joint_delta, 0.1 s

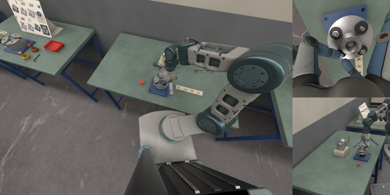R joints 86 -115 9 116 0 55 109, 361 -4 105, 0 0 -100, 18 -98 0, 10, tips 0 -15 131, 124 0 138, 0 13 128, -124 0 138. Torso joints 585. Base. Camera 0 157 684, 42 -4 -91, -9 -100 0

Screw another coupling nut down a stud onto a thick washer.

R461531483528499490208499t500501499i500500500m500500500r500500500 B500500500
